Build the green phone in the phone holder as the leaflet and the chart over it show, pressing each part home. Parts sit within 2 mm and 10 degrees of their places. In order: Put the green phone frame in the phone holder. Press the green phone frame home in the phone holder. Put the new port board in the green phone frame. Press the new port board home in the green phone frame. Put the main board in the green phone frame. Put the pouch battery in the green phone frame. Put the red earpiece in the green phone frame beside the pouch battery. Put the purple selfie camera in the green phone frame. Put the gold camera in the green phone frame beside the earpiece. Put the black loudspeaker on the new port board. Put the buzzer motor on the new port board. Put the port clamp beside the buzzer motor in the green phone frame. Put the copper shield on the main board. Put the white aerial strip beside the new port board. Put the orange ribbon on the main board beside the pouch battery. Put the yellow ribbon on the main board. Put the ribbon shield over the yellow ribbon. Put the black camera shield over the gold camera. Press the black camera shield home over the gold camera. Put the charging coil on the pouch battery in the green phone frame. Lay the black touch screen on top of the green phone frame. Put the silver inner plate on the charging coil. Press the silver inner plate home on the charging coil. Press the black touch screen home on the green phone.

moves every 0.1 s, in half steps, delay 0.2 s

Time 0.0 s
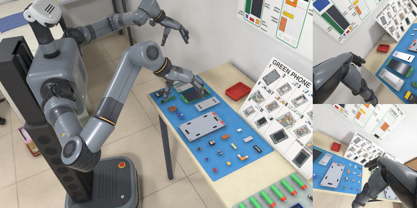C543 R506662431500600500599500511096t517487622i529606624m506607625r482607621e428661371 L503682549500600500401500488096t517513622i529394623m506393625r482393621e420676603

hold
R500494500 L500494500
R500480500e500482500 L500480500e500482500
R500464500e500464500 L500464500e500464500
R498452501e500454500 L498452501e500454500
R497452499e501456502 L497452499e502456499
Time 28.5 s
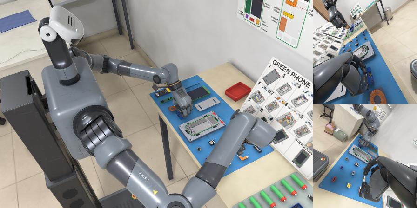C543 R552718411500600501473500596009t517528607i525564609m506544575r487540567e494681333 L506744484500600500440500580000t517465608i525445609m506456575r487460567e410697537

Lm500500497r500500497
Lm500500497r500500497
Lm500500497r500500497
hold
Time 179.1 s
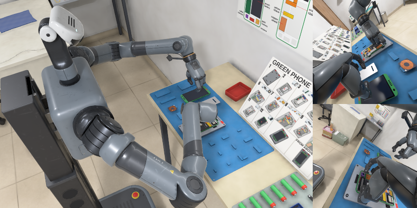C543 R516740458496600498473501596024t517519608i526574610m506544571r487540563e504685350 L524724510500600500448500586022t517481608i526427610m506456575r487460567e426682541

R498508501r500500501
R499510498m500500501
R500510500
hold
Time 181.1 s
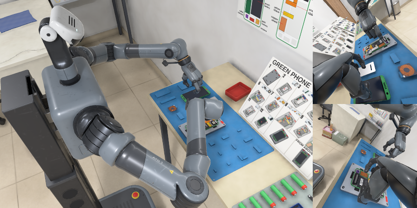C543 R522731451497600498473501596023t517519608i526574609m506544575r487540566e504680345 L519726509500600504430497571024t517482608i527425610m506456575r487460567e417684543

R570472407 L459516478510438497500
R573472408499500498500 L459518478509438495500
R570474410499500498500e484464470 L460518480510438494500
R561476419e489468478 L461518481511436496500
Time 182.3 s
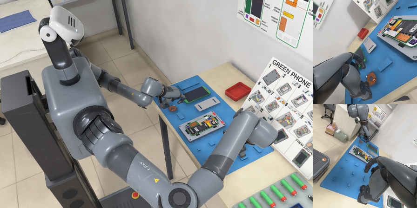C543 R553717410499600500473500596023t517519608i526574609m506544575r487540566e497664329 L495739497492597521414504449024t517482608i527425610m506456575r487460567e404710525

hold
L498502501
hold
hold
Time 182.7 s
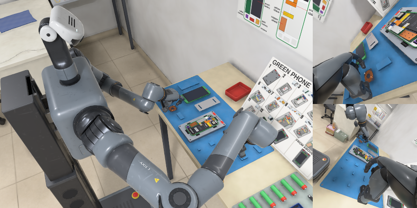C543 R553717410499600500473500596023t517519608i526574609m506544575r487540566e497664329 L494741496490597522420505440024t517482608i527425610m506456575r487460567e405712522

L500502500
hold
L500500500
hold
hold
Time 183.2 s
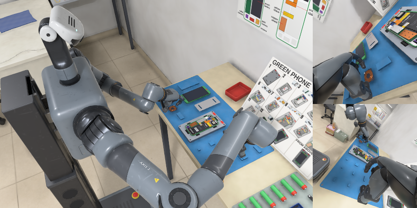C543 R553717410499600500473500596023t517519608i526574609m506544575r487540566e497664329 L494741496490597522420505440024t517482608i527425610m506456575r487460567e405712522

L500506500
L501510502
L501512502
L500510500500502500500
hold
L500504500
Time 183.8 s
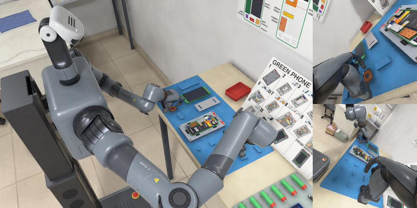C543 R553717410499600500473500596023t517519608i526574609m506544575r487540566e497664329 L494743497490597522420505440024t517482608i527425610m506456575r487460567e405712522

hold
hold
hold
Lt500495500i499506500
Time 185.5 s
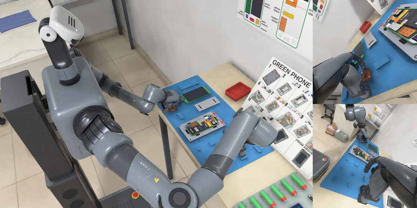C543 R553717410499600500473500596023t517519608i526574609m506544575r487540566e497664329 L494743497490597522419505441019t517479608i526430609m506456568r487459560e405712522

L529472474e546500487
L551476453e570504470
L569484436e589506454
L580492427e595502444
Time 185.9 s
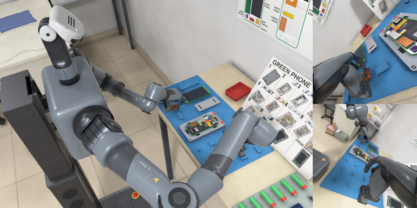C543 R552717411499600500473500596023t517519608i526574609m506544575r487540566e497664329 L498739493490597522420505441019t517479608i526430609m506456566r487459559e410712521

L582496423e592494436
R500500500 L582498423e588486433
L577500426e578482435
L570504433e566478440
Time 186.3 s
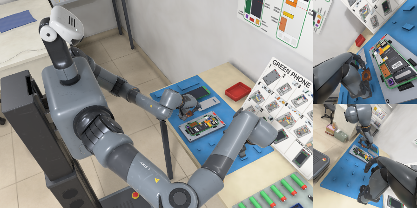C543 R553717410499600500473500596023t517519608i526574609m506544575r487540566e497664329 L515737477489597522420505441019t517479608i526430609m506456566r487458559e429712509

L554506449
L534506468
L517504485
L505502497
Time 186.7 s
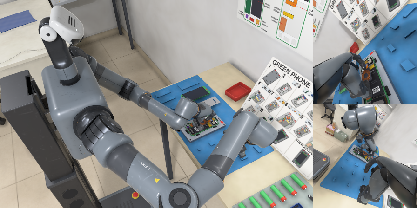C543 R553718410499600500473500596023t517519608i526574609m506544575r487540566e497664330 L528738464489597523420505441019t517479608i526430609m506456566r487458559e444708496

L501504502
hold
hold
hold
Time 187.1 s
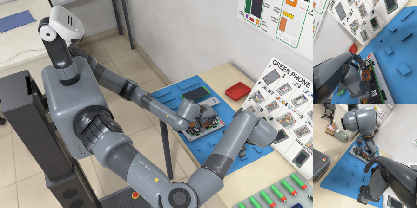C543 R553718411499600500473500596023t517519608i526574609m506544575r487540566e497664330 L530738463490597522420505441019t517479608i526430609m506456566r487458559e445707494

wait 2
L500504500498500501500
L503508501
L503508501498502501500
L500506500
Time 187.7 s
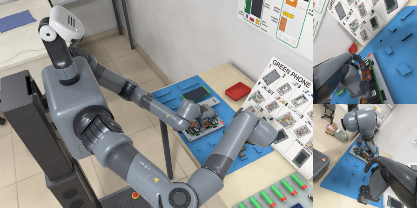C543 R553718410499600500473500596023t517519608i526574609m506544575r487540566e497664330 L530739463489597521419504441019t517479608i526430609m506456566r487458559e445707494

L498506501
hold
L500502500
hold
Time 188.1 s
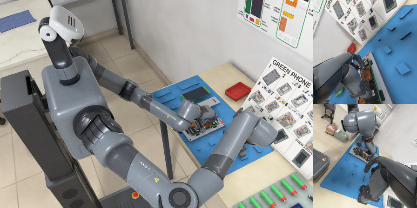C543 R553718410499600500473500596023t517519608i526574609m506544575r487540566e497664330 L530741463489597521419504442019t517479608i526430609m506456566r487458559e445707494

hold
hold
Lt500498499i500502500
Lt500501500i500501500
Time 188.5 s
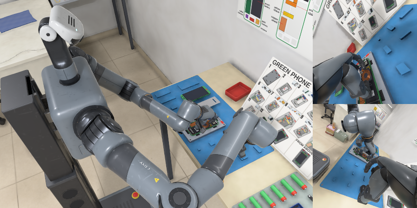C543 R553718410499600500473500596023t517519608i526574609m506544575r487540566e497664330 L530741463489597521419504442019t517479608i526430609m506456566r487458559e444707494

Li500499500
Lt500502500i500498499
Lt500502500
Li500498500m500500504r500501503
Lm500500506r500501505
Lm500500506r500501506
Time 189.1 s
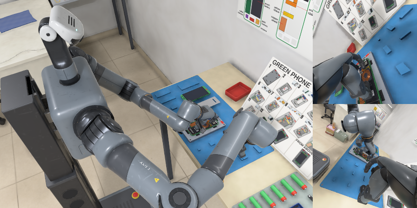C543 R553718410499600500473500596023t517519608i526574609m506544575r487540566e497664330 L530741463489597521419504442022t517481608i526428609m506456566r487459559e444707494

L500494500i500499500m500500505
L500488500
L493488497r500500501
L480494493r500500501
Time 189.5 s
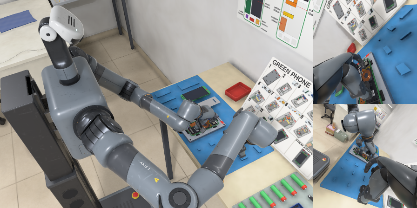C543 R553718410499600500473500596023t517519608i526574609m506544575r487540566e497664330 L530740463489597521419504442023t517481608i526427609m506457574r487460565e445707494

L471498490
L470500488r500500501
L476502491
L488506495
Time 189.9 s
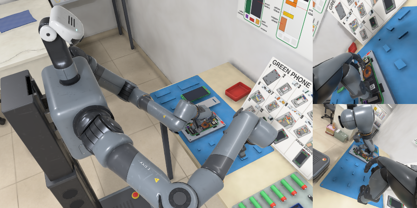C543 R553718410499600500473500596023t517519608i526574609m506544575r487540566e497664330 L526739461490597521419504442023t517481608i526427609m506457574r487460566e443708495

L497508499
L500510500
L500510500
hold
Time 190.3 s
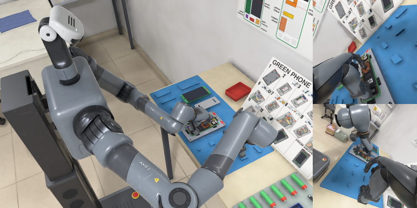C543 R553718410499600500473500596023t517519608i526574609m506544575r487540566e497664330 L524740461490597521419504442023t517481608i526427609m506457574r487460567e441710495

L499498498
L499488498i500500501
L500474500
L500462500e514490503
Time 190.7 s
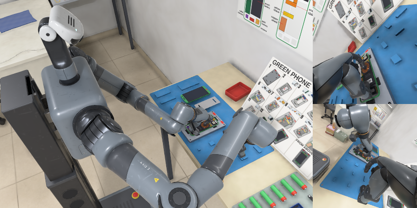C543 R553718410499600500473500596023t517519608i526574609m506544575r487540566e497664330 L524740460490597521419504442023t517481608i526426609m506457574r487460567e441710495

L500466500
L501482502
hold
hold
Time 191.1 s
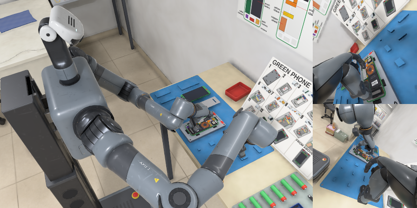C543 R553718410499600500473500596023t517519608i526574609m506544575r487540566e497664330 L524733460490597521419504442023t517481608i526427609m506457574r487460567e443709495

hold
Lt500500501i500499502
Lt500504507i500493509
Lt500515514i501481515
Lt500526513i502475512
Lt501525507i502481505
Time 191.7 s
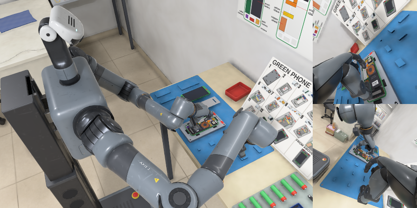C543 R553718410499600500473500596023t517519608i526574609m506544575r487540566e497664330 L524733461489597521419504442028t517484612i527421616m506457574r487460567e443708495

Li501491500
Lt500507499i500495499
Lt500503499
hold
R498500504499500498500t500496500i500505500 L499498505500504500500t500493502i500505501
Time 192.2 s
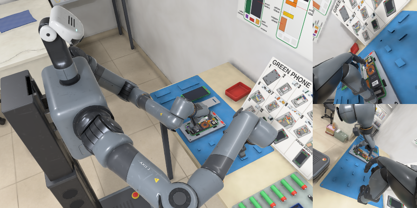C543 R553718410499600500473500596023t517519608i526574609m506544575r487540566e497664330 L524733461489597521419504442069t517512622i529396624m506457574r487460567e443708495

R497502511 L499494514498512501500i499511501
R493504523500500496500 L502492534497524502500t500493501
R489506537500500493500 L502492555494536501500i500501499
R488508547502500492500 L501494569492548502500i500500499
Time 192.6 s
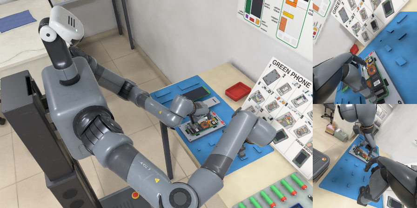C543 R552718412500600499473501596029t517516608i527578609m506544575r487540566e497664330 L524733462490597521415503447060t517507624i528405626m506457574r487460567e442708497

R487510552501500490500 L501496576490556503500
R487510552501500490500 L502498578490560503500e441478593
R487510552501500490500 L502498578489560502500t499498499
R487510552501500490500 L500498579490560503500t500498500i500503500
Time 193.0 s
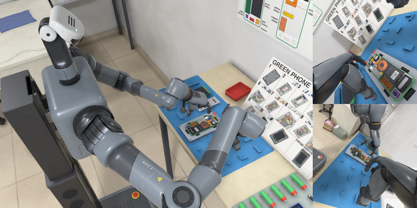C543 R550720422506600500473502596030t517515608i527579609m506544575r487540566e499667332 L525732477495598518402499481055t517503624i528407625m506457574r487460567e433707513

R487510552501500490500 L500500579489560504500t500491502i499509501m500500498r500500498
R487510552503500489500 L501500581489560504500t500499500i500499500m500500501r500499500
R487512552502500487500 L504500581489562504500r500500501
R487512552500500488500 L504502581490560503500r500500501
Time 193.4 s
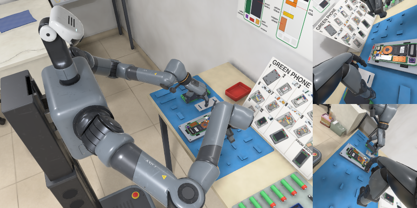C543 R548722433513599500473504596030t517515608i527579609m506544575r487540566e501670336 L525732494499599512403496526048t517499625i527412626m506456573r487460566e423700530

R487510552501500490500e514512527 L504504581489560502500
R489510548501500490500 L505510574488556503500
R489510544502500492500 L505518562490550503500
R492508533501500495500 L502522543493540504500
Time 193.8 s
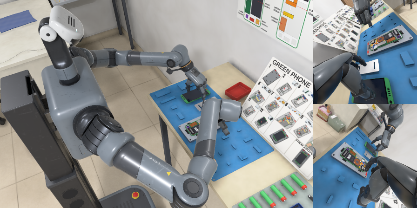C543 R545725444521598500474505596030t517515608i527579609m506544575r487540566e504674342 L526732511501600505424497565053t517501624i528407625m506457575r487460567e420690539

R495504519501500495500 L503518524495528503500
R496502509 L501512509498516501500
R498502504 L499506503
L498502501
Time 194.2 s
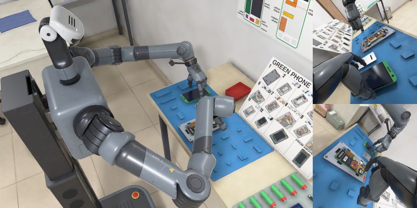C543 R544726451526597501474506596030t517515608i527579609m506544575r487540566e505677346 L526736518500600500444500583053t517501624i528407625m506457575r487460567e427686538

hold
hold
hold
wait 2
L500508500
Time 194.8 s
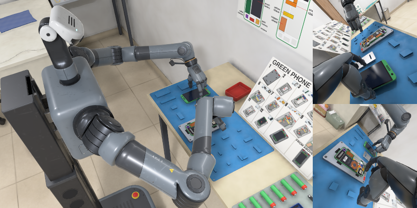C543 R544727451526597501474506596030t517515608i527579609m506544575r487540566e505677346 L526737518500600500445500583053t517501624i528407625m506457575r487460567e427686538

L500518500
L499520498
L499514498
L498508501
L498504501
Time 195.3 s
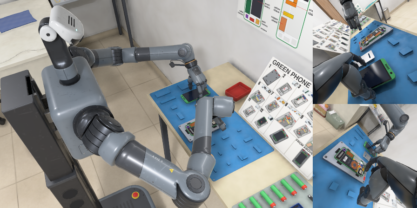C543 R544727451526597501474506596030t517515608i527579609m506544575r487540566e505677346 L526740518500600500445500583053t517501624i528407625m506457575r487460567e427687537

R500500500
hold
hold
R498500508 Lt500495500i499505500
R498502520
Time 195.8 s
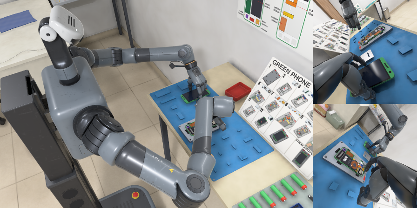C543 R544727451526597501474506596030t517515608i527579609m506544575r487540566e505677346 L526741519500600500445500583053t517501624i528407625m506457575r487460567e427688537

R497504534 L500500500t500495500i500505500
R495506547 Lt500499500i500501500
R493508555 Lt500489500i499511500m500500498r500500499
R493508558 Lt501475499i498524498m500500497r500500497
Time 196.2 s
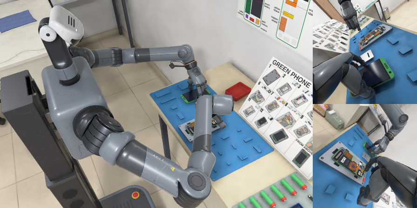C543 R544727455526597501474506596030t517515608i527579609m506544575r487540566e506678350 L526741518500600500445500583046t517496624i527411625m506457575r487460567e427688537

R493508558 L500492500t502465495i497533494m500500497
R494508560 L498486501t503470497i498529496m500500497r500500497
R494508560 L493478509t504474497i498526496m500500497r500500497
R494508560 L482474520t505478498i498523497m500500497r500500497
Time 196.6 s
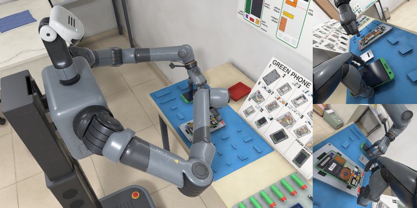C543 R543729469526597501474506596030t517515608i527579609m506544575r487540566e510682363 L526740519500600500445500583041t514493624i527414625m506456572r487460564e427687537

R492508561 L461476544t505480499i498520498m500500497r500500497
R492508561 L444484562t505483499i498518498m500500497r500500497
R492508561 L438492567t504484500i498516499m500500497
R493510558 L443496564t503485500i498515499m500500497r500499498
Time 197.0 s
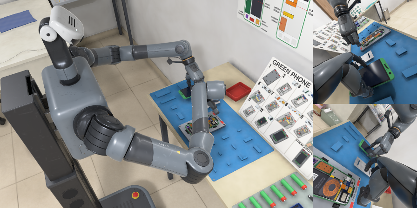C543 R542731480525597500474506596030t517515608i527579609m506544575r487540566e511684372 L522736523500600501445499583042t515494624i527414625m506456569r487460561e423686540

R494516557 L459498548t503486500i499514499m500500497r500499498
R494524552 L476500526t503484499m500499498
R495530543 L490502511t502483499i498516499r500499499
R497532530 Lm500499499
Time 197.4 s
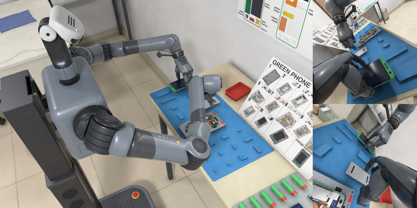C543 R540734493526597500474507596030t517515608i527579609m506544575r487540566e510685385 L510734536500600500445500583043t517495624i527414625m506456565r487459558e412684544

R499524517 Lr500499499
R500514507 Lt502485500i498515499
R499508503
Li499514499
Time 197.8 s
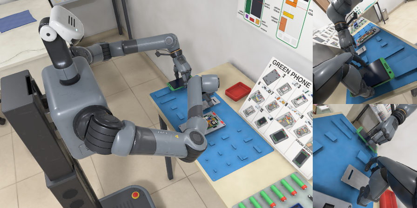C543 R540740500526597500474507596030t517515608i527579609m506544575r487540566e509686392 L509735538500600500445500583043t516494624i527414625m506455563r486458557e412684545

hold
Li499515499
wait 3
R500506500
R500510500500502500500
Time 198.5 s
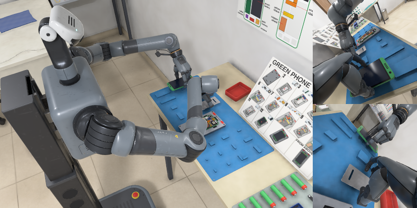C543 R540741500526597501474506596030t517515608i527579609m506544575r487540566e508687393 L509735538500600500445500583043t516494624i527414625m506455563r486457556e412684545

R499510498
R501508497
R501506497
R501504497
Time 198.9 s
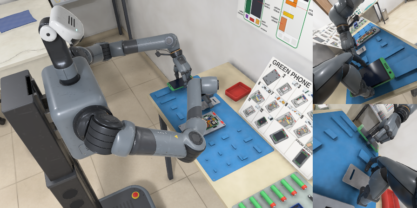C543 R540743500526597501475506597030t517515608i527579609m506544575r487540566e508688393 L509735538500600500445500583043t516494624i527414625m506455563r486457556e412684545

R501502497
R502500496
R501500495
R501500495
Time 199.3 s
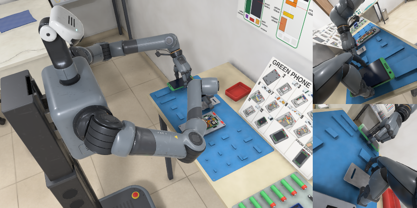C543 R540743500526597501475506597030t517515608i527579609m506544575r487540566e508688393 L509735538500600500445500583043t516494624i527414625m506455563r486457556e412684545

R501500497504500502500
R502500499509500504500 Lt503484499
R502502499513500506500
R502502499513500506500
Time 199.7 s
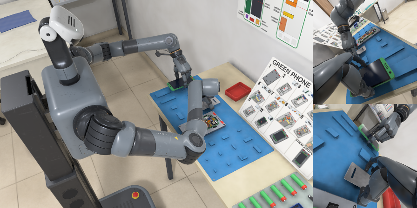C543 R540744499525597502475504597030t517515608i527579609m506544575r487540566e508688392 L509735538500600500445500583043t516494624i527414625m506455563r486457556e412684545

hold
Lt502486500i498514499
Lt502487500i499512499
Rt501499501 Lt502488500
